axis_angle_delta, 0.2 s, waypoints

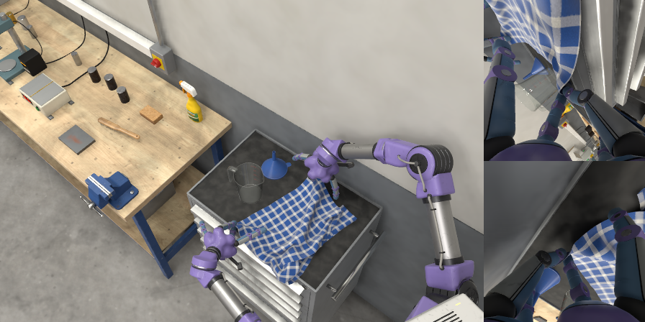R 649 -564 64, 24 -12 -96, 17 98 -8, 0, tips 0 -8 181, 115 0 177, -1 9 183, -115 0 177. L 799 -198 42, 22 -86 -45, -34 37 -87, 0, tips 0 9 181, 129 0 171, 0 -6 182, -136 0 165. Camera 166 390 1640, 40 -43 -81, -80 -60 -7

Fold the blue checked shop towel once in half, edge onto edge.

right position: 0.0 0.0 0.0; thumb: 0.0 1.7 -1.0; index: 0.1 0.0 -0.1; middle: 0.0 -2.7 -1.5; ring: 0.0 0.0 0.0
left position: 0.0 0.0 0.0; thumb: 0.0 -1.8 -1.1; index: 0.1 0.0 -0.1; middle: 0.0 2.5 -1.4; ring: 0.8 0.0 0.5
